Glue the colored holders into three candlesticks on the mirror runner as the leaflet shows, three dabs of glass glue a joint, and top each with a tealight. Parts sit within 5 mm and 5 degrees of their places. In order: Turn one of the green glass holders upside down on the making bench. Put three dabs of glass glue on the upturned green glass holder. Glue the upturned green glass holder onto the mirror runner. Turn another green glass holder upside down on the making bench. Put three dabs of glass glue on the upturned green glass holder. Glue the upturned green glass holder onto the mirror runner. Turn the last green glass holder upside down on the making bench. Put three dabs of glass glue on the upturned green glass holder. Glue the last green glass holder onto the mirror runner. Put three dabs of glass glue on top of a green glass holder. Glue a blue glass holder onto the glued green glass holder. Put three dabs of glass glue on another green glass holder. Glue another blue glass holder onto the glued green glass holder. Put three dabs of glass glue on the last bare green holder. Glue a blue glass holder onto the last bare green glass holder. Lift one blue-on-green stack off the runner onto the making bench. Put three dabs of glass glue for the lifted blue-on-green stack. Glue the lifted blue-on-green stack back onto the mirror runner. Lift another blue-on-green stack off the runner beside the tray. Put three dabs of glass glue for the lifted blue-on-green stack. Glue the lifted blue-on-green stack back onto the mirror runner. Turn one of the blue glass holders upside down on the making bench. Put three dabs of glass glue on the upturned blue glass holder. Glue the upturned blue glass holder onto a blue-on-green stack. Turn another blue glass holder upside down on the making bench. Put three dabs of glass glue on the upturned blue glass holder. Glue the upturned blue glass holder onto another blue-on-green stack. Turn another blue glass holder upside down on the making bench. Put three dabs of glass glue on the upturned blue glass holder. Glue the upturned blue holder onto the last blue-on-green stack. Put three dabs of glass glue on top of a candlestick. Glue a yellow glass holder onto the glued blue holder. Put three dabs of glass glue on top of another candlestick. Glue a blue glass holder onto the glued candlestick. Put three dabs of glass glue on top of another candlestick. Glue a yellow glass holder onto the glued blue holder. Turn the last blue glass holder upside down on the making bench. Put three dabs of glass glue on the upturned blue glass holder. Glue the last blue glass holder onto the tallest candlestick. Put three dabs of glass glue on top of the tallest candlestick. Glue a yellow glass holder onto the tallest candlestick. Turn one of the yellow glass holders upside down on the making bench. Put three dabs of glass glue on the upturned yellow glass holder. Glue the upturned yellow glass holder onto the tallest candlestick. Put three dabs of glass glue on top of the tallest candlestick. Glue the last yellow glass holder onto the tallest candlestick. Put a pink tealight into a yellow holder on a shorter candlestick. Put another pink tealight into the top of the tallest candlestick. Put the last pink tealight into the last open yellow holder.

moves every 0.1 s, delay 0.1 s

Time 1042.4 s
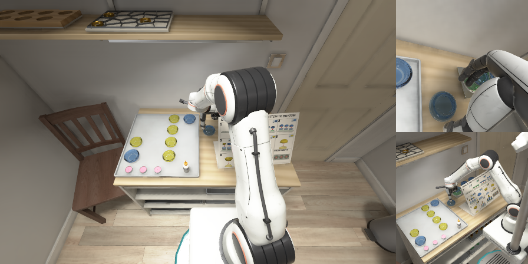C549 R519679428503600500559498581098t521507677i534626678m509626678r486557594l470556585e524548322 E500550

R504517501
R502517499501501500500
R500515499
R499510499
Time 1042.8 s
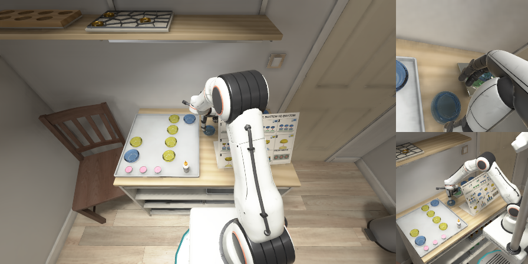C549 R520686430501600501564499577098t521507677i534626678m509626678r486557594l470556585e523552327 E500550

R500506499
hold
R500500499
hold
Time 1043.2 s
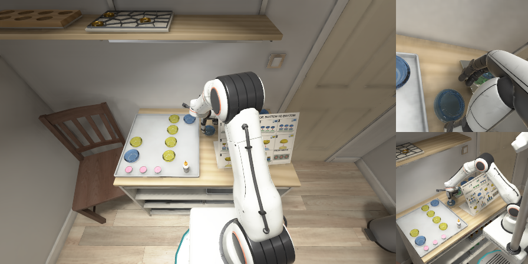C549 R520690430501600501564498577098t521507677i534626678m509626678r486557594l470556585e522554329 E500550

hold
R502502499
R502506499
R502510499
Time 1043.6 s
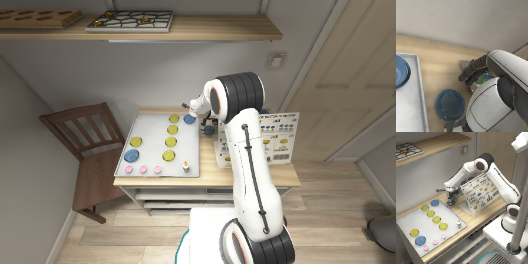C549 R520690430501600501564498577098t521507677i534626678m509626678r486557594l470556585e522554329 E500550

R501511499
R501511499499501501500
R500510499
R500508499500500500500
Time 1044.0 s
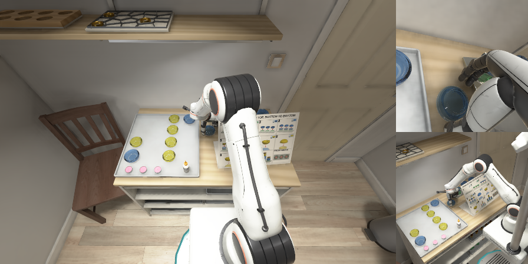C549 R520695430500600501564499577098t521507677i534626678m509626678r486557594l470556585e522557331 E500550

R501506498
R501503499
R501502499
hold
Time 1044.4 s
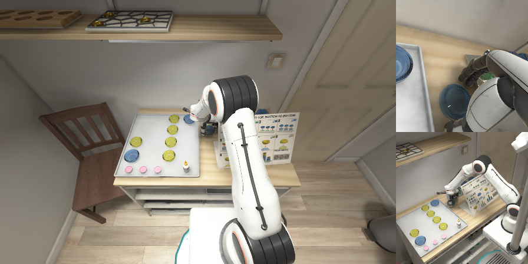C549 R520698429501600500564499577098t521507677i534626678m509626678r486557594l470556585e521559333 E500550

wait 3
R500500498
R500500497
hold
hold
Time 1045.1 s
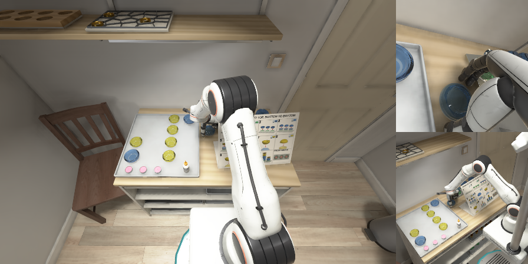C549 R520699429501600501564499577098t521507677i534626678m509626678r486557594l470556585e521559333 E500550

hold
Rt500506500i500496500m500495500
hold
Rt500506500i500496500m500495500
Rt500505500i500496500m500495500
Ri500496500m500495500
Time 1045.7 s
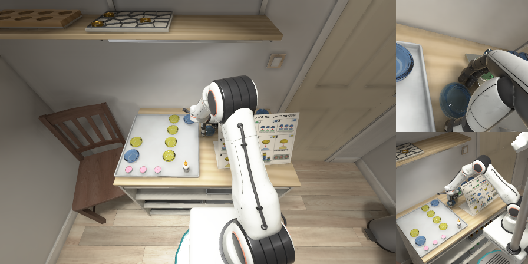C549 R520699429501600501564499577088t521512677i534622678m509622678r486557594l470556585e521559333 E500550

Rt500504500i500496500m500495500
Rt500504500i500496500m500495500
Rt500504500i500495500m500494500
Rt500501500i500499500m500499500
Rt500506500i500498500m500498499r500500498l500500498
Rt500512499i499496499m500496498r500500496l500500496
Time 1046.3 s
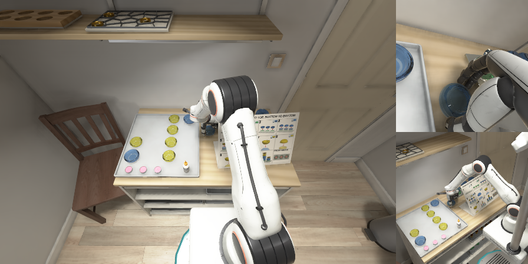C549 R520699429501600501564499577078t521516677i534617678m509615679r486557594l470556585e521559333 E500550

Rt501513499m500494499r500500496l501500496
Rt501513499i499494500m500493499r500500496l501501496
Rt501513499i500493500r500500496l501501496
Rm500493499r500500496
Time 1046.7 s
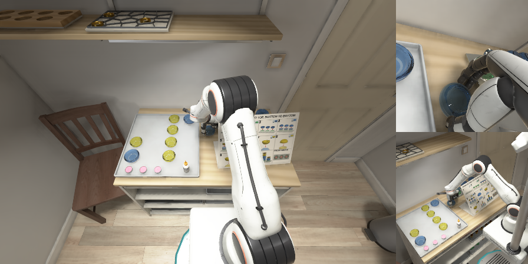C549 R520699429500600500564499577077t521518677i533617678m509615678r486557589l470556580e521559333 E500550

Rr500501496l500501497
R500499499r500501496l500501497
hold
Rr499501497l500501497
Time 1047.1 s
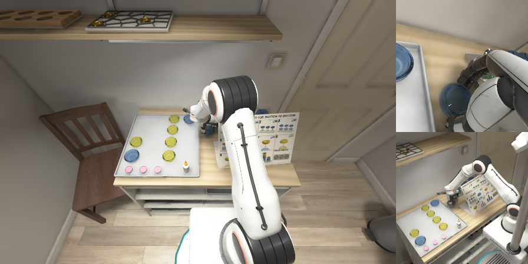C549 R520699429501600500564499577076t521518677i534616678m509615678r486558584l470558576e521559333 E500550

hold
Rr499502498
Rr500502498l500501499
hold
hold
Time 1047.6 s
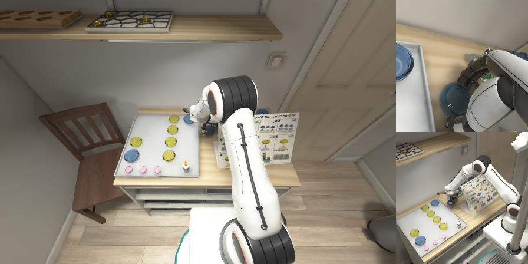C549 R520699429501600500564499577076t521518677i534616678m509615678r486560580l469559572e521559333 E500550

R501498499
R501494499
R501489499
R501484500
R501480499
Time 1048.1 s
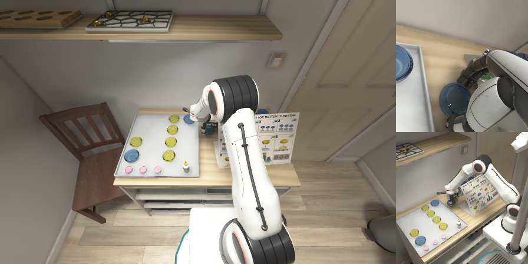C549 R520697429501600501564499577076t521518677i534616678m509614678r486560580l469560572e522557332 E500550

R504478500
R509475503
R517475507
R524473510
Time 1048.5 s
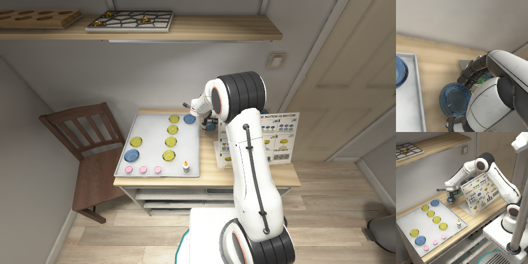C549 R522688429501600501564499577076t521518677i534616678m509614678r486560580l469560572e523553328 E500550

R531474513
R534477516
R536483519
R537487523
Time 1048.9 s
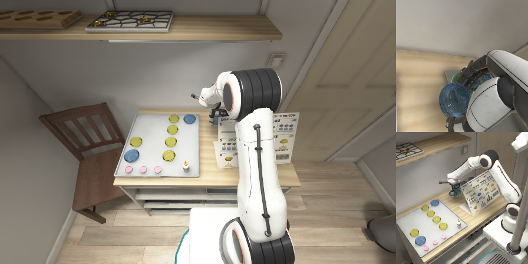C549 R534678435500600500564500577076t521518677i534616678m509614678r486560580l469560572e530550326 E500550

R537492523
R535495522
R528498517
R519502512
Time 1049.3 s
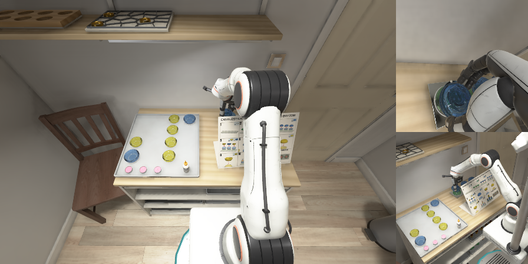C549 R549674445500600500564500577076t521518677i534616678m509614678r486560580l469560572e536553330 E500550

R511506507
R504509502
R501508499
R500505498
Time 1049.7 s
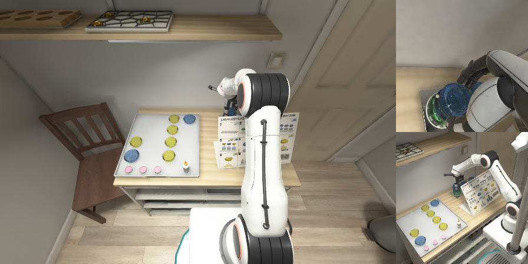C549 R555677449500600500564500577076t521518677i534616678m509614678r486560580l469560572e539557334 E500550

R500503498
hold
R500499499
hold
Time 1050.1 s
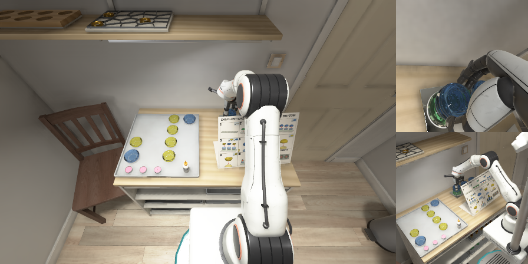C549 R555679449500600500564499577076t521518677i534616678m509614678r486560580l469560572e539557334 E500550

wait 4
R500498498
hold
hold
hold
R500499500
R500501500
